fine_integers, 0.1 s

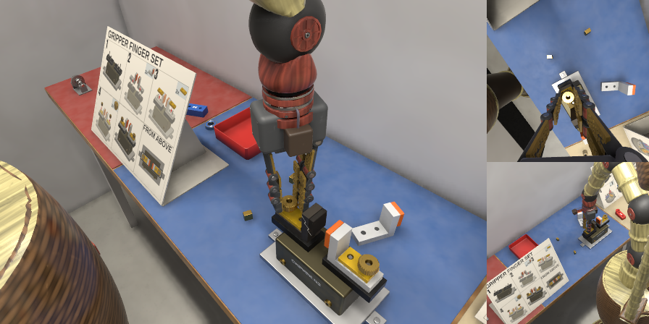R 428 -256 144, 0 -1 -100, 75 -66 1, 26. Camera 100 -436 554, 58 47 -66, 57 -82 -9
42802,-25564,14389,28538,12911,-52,2573

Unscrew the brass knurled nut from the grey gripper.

42759,-25301,14306,24471,19713,-60,1362
